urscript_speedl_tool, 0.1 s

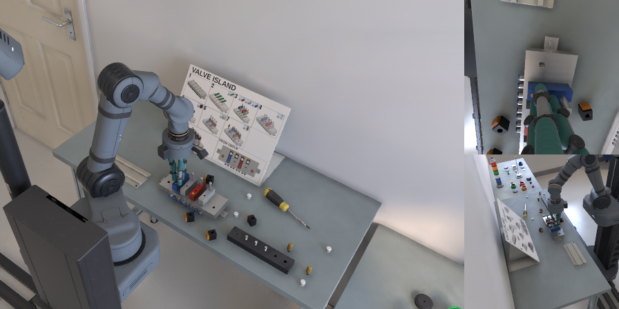R -93 1155 1064, 0 100 0, -27 0 96, 14. Base. Camera 2087, 5 69 72, 100 -7 0

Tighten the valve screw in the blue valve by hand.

speedl(in_tool([0.000, 0.000, 0.000, 0.00, 0.00, 0.50]), a=5)
rq_move(227)
set_base([0.000, 0.000, 0.00])
